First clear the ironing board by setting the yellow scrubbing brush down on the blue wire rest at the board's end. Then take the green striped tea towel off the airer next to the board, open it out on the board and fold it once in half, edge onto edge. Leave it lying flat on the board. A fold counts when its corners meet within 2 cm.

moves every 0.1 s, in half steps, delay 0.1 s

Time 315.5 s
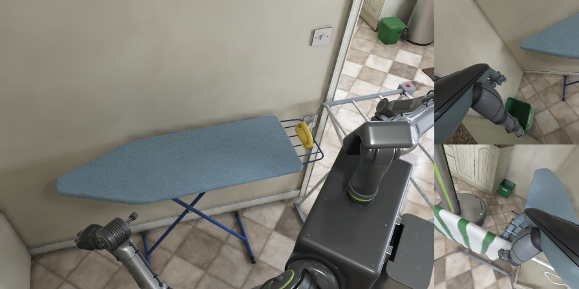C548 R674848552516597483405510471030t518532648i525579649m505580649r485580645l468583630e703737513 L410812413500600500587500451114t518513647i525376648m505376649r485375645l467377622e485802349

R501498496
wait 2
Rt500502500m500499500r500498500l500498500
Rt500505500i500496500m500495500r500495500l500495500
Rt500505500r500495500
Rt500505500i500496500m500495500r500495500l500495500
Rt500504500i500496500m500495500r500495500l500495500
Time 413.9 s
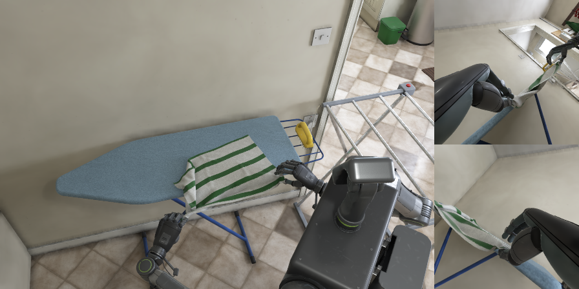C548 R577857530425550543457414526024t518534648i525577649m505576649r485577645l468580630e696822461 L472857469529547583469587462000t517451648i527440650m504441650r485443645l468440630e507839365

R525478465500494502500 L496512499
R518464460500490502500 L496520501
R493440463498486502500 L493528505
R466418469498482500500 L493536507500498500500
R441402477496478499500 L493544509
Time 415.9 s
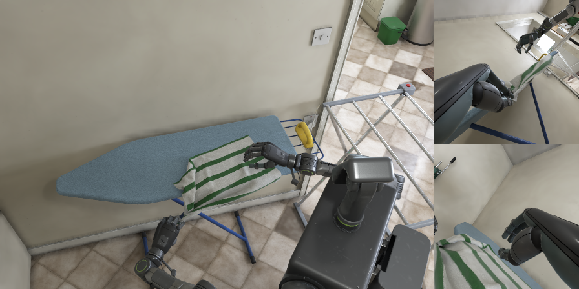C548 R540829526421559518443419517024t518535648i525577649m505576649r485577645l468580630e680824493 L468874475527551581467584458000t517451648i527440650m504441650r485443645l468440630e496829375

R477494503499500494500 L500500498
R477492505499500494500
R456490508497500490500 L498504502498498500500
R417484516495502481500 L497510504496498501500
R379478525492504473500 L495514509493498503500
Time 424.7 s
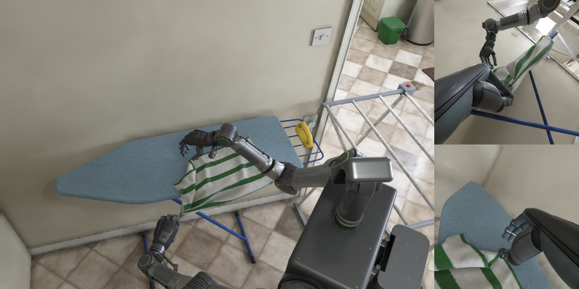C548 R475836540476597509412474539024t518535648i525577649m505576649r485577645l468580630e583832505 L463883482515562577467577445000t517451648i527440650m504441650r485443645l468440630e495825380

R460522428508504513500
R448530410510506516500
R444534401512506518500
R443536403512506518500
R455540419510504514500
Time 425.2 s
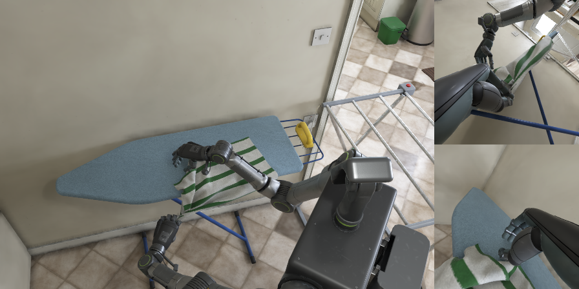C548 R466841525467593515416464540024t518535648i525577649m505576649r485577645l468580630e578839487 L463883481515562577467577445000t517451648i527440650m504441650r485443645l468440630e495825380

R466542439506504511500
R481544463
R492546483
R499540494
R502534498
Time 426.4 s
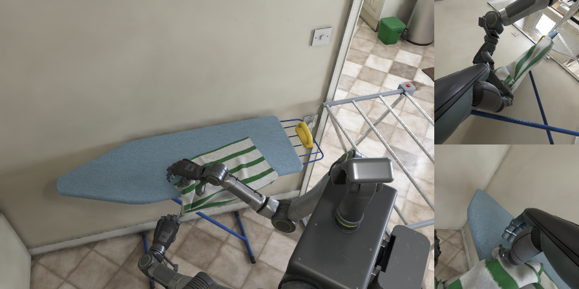C548 R460853516462591519419458541023t518536648i525577649m505576649r485577645l468580630e577845468 L463883481515562577467577445000t517451648i527440650m504441650r485443645l468440630e494825380

hold
Rt501497501
hold
hold
hold
Rt501496501
hold
hold
Rt501496501
hold
hold
Rt501495501
hold
hold
hold
hold
hold
hold
hold
hold
Rt501495501
hold
Rt502494501
hold
hold
hold
hold
hold
hold
hold
Rt501494502
hold
hold
hold
hold
hold
hold
Rt501494500
hold
hold
hold
hold
hold
hold
hold
Rt501494502
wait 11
R498504500t502493501 Lt502484494i497510496m501506497r500499500l499499500
R496504499 L503494494498498500500t502495497i498500499m501496498r499491501l499493501
R492504501 L501494492t501513499i499485500m501483499r499482501l498483501
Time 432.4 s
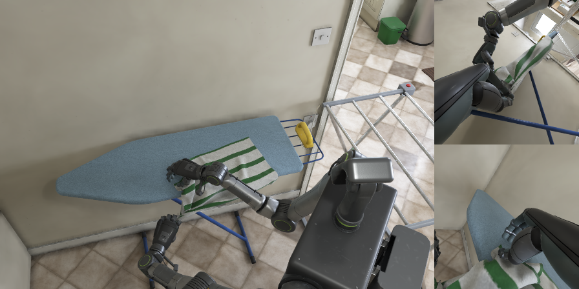C548 R460853516462591519419458541025t518534648i525577649m505576649r485577645l468580630e577845468 L463883481515562577467577445000t517451648i526439650m504441650r485442645l467440630e495825380

R490506503t502495500 L501494490t501522500i499483499m501479499r500480500l500474500
R485506504 L499492490t501524501i500481500r501487499l501481499
R483506506t502498500 L496490487t500513501i500487500m500489500r501491499l502490499
R474506510 L491480477498502498500t500504500r500493500l501497499
R465506515t501499501 L485468465499504494500r500495500
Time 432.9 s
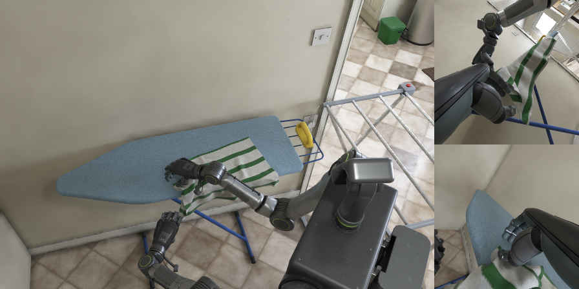C548 R458853517462591519419458541027t518531648i525577649m505576649r485577645l468580630e575844470 L463882480514562577468576444038t518473648i525418649m505418649r485420645l467414630e497828377

R454504522t501500501 L475450452497506490500l500499500
R448504527 L468440441498506486500
R443504530502500500500t500499501 L463432434496506483500
R441504532t500499501 L463430432497508481500
R441504532 L463426436496508483500
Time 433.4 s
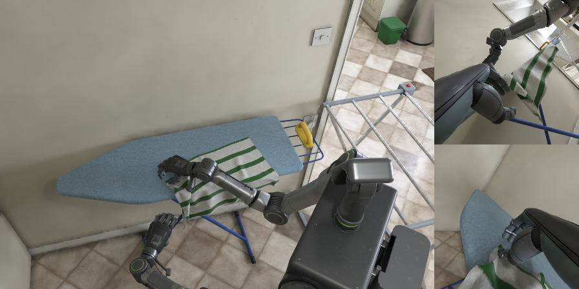C548 R448853521463591519419458540025t519534648i525577649m505576649r485577645l468580630e566838476 L457872469522563575472577443041t518474648i525415649m505415649r485415645l467412630e496832367

R443504534t499499500 L463424446496508487500
R448504535 L463420460493506493500
R456504538 L465416477490504497500
R460504539t499498500 L467412489488504500500
R464502539t498498500 L468410497487504504500
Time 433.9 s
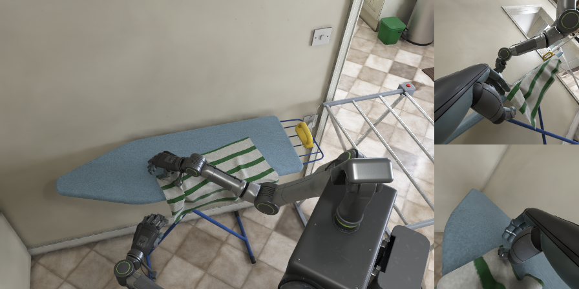C548 R437853528463591519418458540024t519535648i525577649m505576649r485577645l468580630e558830482 L450857460529565571475576441041t518474648i525415649m505415649r485415645l467412630e490831361

R464502539 L467410501487504506500
R466502542 L469410504487504506500
R464502539t498498501 L469410504487504506500
R466502540 L469412502487502506500
R471502534 L473422502489502506500
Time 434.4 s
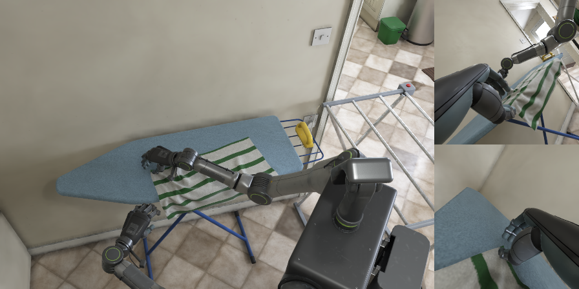C548 R430853535463591519419458540024t518535648i525577649m505576649r485577645l468580630e552824487 L444841460529571564471570435041t518474648i525415649m505415649r485415645l467412630e484825361

R478502529 L478436501491502505500
R487504520 L486458500
R494504511
L500492500498500500500
hold
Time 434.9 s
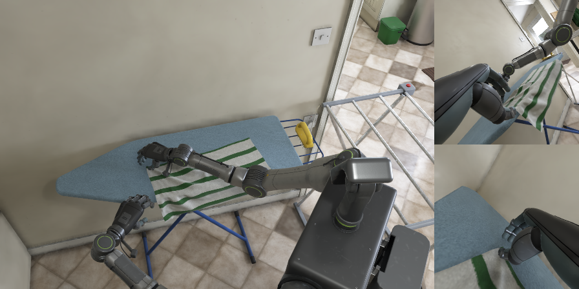C548 R425853540463591519419458540024t518535648i525577649m505576649r485577645l468580630e548818491 L439830460527576559468565431041t518474648i525415649m505415649r485415645l467412630e478820363

hold
hold
hold
hold
Rt499498500
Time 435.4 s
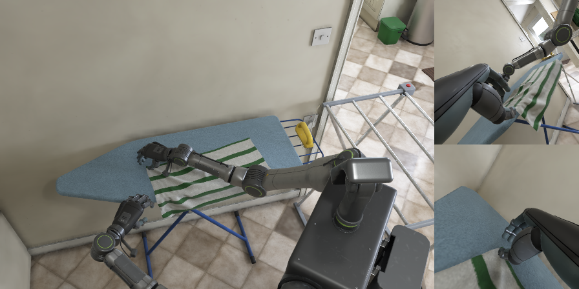C548 R425853540462591519419458540024t518535648i525577649m505576649r485577645l468580630e547818491 L439829460527576559468565431041t518474648i525415649m505415649r485415645l467412630e478819363

hold
hold
hold
hold
hold
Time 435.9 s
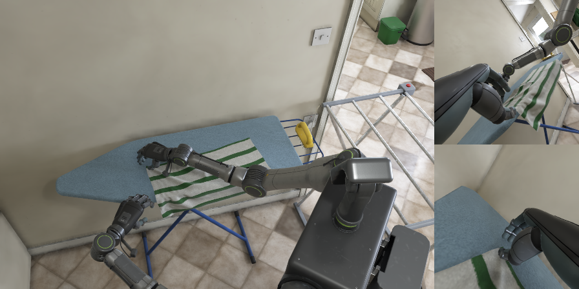C548 R425853540462591519419458540024t518534648i525577649m505576649r485577645l468580630e547818491 L439830460527576559468565431041t518474648i525415649m505415649r485415645l467412630e478820363

Rt499499500
hold
hold
hold
hold
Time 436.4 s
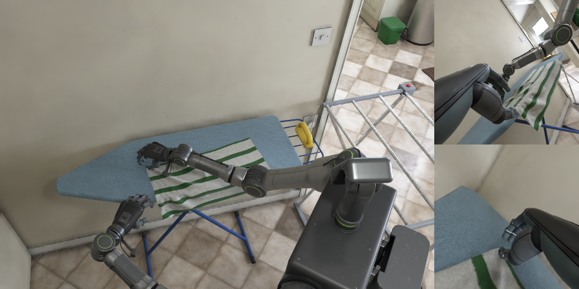C548 R425853540462591519419458540024t518535648i525577649m505576649r485577645l468580630e548818491 L439830460527576559468565431041t518474648i525415649m505415649r485415645l467412630e478820363

hold
hold
hold
hold
R500502512502504502500t499498501
R500502526501506504500
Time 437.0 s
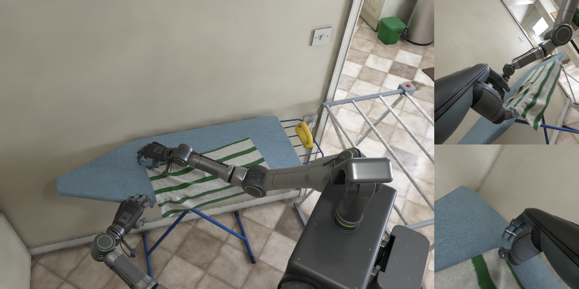C548 R425853540462591519419458540024t518535648i525577649m505576649r485577645l468580630e548818491 L439830460527576559468565431041t518474648i525415649m505415649r485415645l467412630e478820363

R500502542503510507500
R500502557505514509500
R501502565506516511500
R502500569508518511500
R504500569508516511500
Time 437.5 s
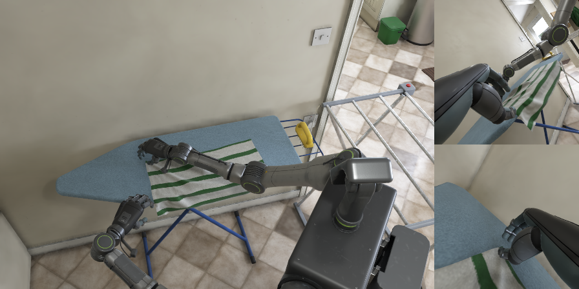C548 R424853550459588525425452546024t519535648i525577649m505576649r485577645l468580630e546814494 L439830460527576559468565431041t518474648i525415649m505415649r485415645l467412630e478820363

R506500568508514511500
R509500564509512509500
R513500563509512509500
R515500561509512509500t497497500
R516500557507512509500
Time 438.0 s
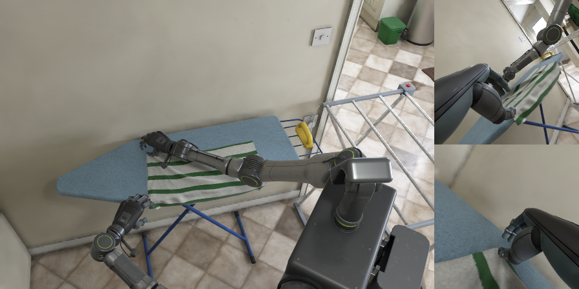C548 R424852562456584532432445549023t519536648i525577649m505576649r485577645l468580630e544809497 L439830460527576559468565431041t518474648i525415649m505415649r485415645l467412630e478820363

R515500551507510509500t497496500
R516498541505508507500
R514498526t497495501
hold
hold
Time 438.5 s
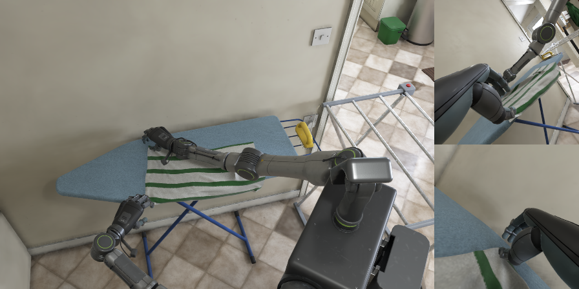C548 R425853571453580538438440551023t518536647i525577649m505576649r485577645l468580630e540803500 L439830460527576559468565431041t518474648i525415649m505415649r485415645l467412630e478820363

Rt497495501
Rt497494501
hold
hold
hold
hold
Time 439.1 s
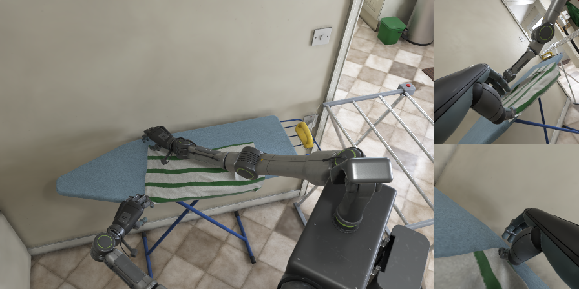C548 R425852571454580538438440551023t518536648i525577649m505576649r485577645l468580630e540802501 L439830460527576559468565431041t518474648i525415649m505415649r485415645l467412630e478820363

Rt497493501
hold
Rt497493502
R516488498502502500500
R521478495
R525468492502502502500
R536458489500504502500
